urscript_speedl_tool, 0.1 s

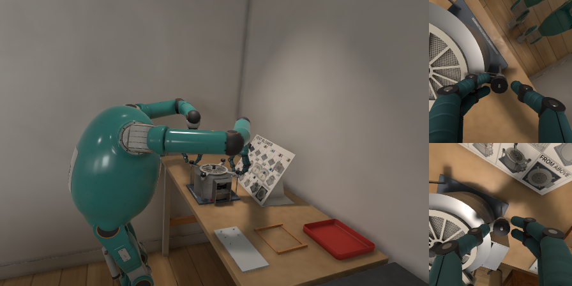R 152 458 1238, 0 100 1, 76 0 -65, 33, tips 0 -25 145, 12 24 146, -12 25 147. L -88 458 1339, 1 100 0, -96 1 27, 32, tips 0 25 146, 12 -24 147, -12 -24 146. Base. Camera 615, 2 25 97, 100 -8 0

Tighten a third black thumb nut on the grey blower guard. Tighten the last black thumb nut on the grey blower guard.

speedl(in_tool([0.000, 0.000, 0.000, -0.03, 0.01, -2.12]), a=5) # right
rq_move(189) # right
set_thumb([0.000, 0.000, 0.000]) # right
set_index([0.000, 0.000, 0.000]) # right
set_middle([0.000, 0.000, 0.000]) # right
speedl(in_tool([0.005, 0.001, 0.002, 0.02, -0.03, -2.11]), a=5) # left
rq_move(189) # left
set_thumb([0.000, 0.000, 0.000]) # left
set_index([0.000, 0.000, 0.000]) # left
set_middle([0.000, 0.000, 0.000]) # left
set_base([0.000, 0.000, 0.00])
